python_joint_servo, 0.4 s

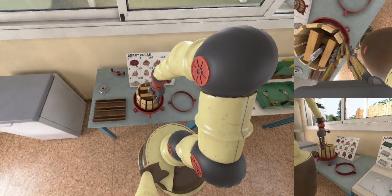R joints 7 -15 41 121 0 33 -109, 369 -39 959, 0 0 -100, -98 -21 0, 19. Torso joints 234. Base. Camera 34 167 1707, 44 -18 -88, -38 -93 0
arm.servo_j([0.117, -0.260, 0.724, 2.106, 0.001, 0.569, -1.899])
arm.gripper.move(0.019)
torso.move(0.234)
base.move(0.000, 0.000, 0.000)

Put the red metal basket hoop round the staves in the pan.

arm.servo_j([0.119, -0.295, 0.684, 2.116, -0.001, 0.634, -1.883])
arm.gripper.move(0.048)
